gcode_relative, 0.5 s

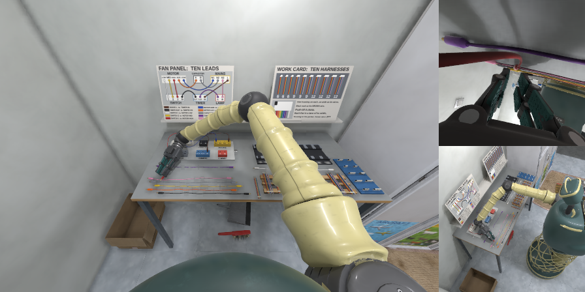R 699 102 41, -72 61 -33, -64 -77 0, 20. Base. Head -18 40. Camera 131 -26 638, 73 -24 -64, -31 -95 0

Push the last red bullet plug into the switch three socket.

G91 G1 X0.2 Y0.4 Z-12.1 A0.0 B0.0 C0.0 S19.8
